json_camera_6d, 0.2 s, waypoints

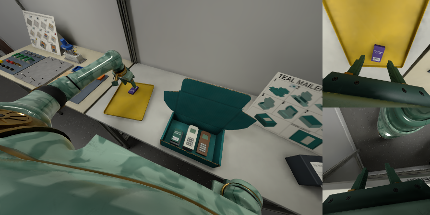R 253 361 470, 16 54 82, -90 -26 35, 50. L -203 -148 710, 11 37 92, -90 -35 25, 64. Base. Head 24 55. Camera 1444, 0 -57 -82
{"right": {"position": [0.253, 0.361, 0.470], "rotation": [-0.408, 0.797, -0.445, -0.898, -0.264, 0.351], "gripper": 0.050}, "left": {"position": [-0.203, -0.148, 0.710], "rotation": [-0.421, 0.857, -0.296, -0.900, -0.354, 0.255], "gripper": 0.064}, "base": [0.000, 0.000, 0.000], "head": [0.416, 0.962]}

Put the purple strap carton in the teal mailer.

{"right": {"position": [0.253, 0.361, 0.470], "rotation": [-0.408, 0.797, -0.445, -0.898, -0.264, 0.351], "gripper": 0.050}, "left": {"position": [-0.198, -0.145, 0.741], "rotation": [-0.433, 0.855, -0.285, -0.894, -0.367, 0.257], "gripper": 0.062}, "base": [0.000, 0.000, 0.000], "head": [0.414, 0.961]}
